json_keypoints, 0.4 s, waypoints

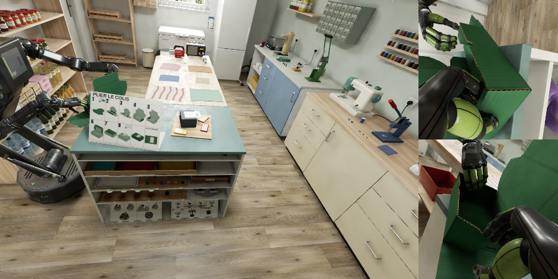R 431 -121 923, 21 35 -91, 76 53 37, 41, tips 15 18 125, 21 75 125, 4 75 125, -12 76 122, -28 78 109. L 594 99 903, 41 -34 -85, 64 77 0, 4, tips 12 -31 125, 22 -51 124, 4 -51 123, -13 -50 121, -27 -52 110. Base. Camera 1001 -1381 1701, 21 75 -63, 98 -17 12
{"right": {"points": [406.2, -162.6, 1032.3, 407.6, -136.7, 911.2, 454.6, -104.4, 934.3], "thumb": [14.8, 18.4, 124.6], "index": [21.3, 74.9, 125.1], "middle": [4.2, 74.9, 125.4], "ring": [-12.4, 75.8, 121.8], "little": [-27.6, 78.0, 109.3]}, "left": {"points": [544.6, 140.2, 1004.5, 601.4, 108.7, 902.8, 585.7, 90.0, 902.8], "thumb": [11.9, -31.2, 124.8], "index": [22.1, -50.8, 123.8], "middle": [3.8, -50.5, 123.3], "ring": [-12.5, -50.1, 120.6], "little": [-27.3, -51.7, 109.6]}, "base": [0.0, 0.0, 0.000]}

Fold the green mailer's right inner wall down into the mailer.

{"right": {"points": [399.0, -197.0, 1031.3, 403.2, -172.0, 910.1, 450.9, -141.5, 933.5], "thumb": [15.4, 18.9, 123.8], "index": [21.3, 75.0, 125.0], "middle": [5.0, 75.0, 125.3], "ring": [-12.4, 76.0, 121.8], "little": [-27.9, 77.6, 109.3]}, "left": {"points": [544.9, 140.4, 1002.7, 604.1, 112.4, 900.8, 583.1, 87.4, 900.8], "thumb": [12.7, -26.0, 124.2], "index": [24.8, -55.2, 124.0], "middle": [4.0, -55.8, 123.5], "ring": [-12.6, -54.2, 120.4], "little": [-27.3, -56.7, 109.6]}}
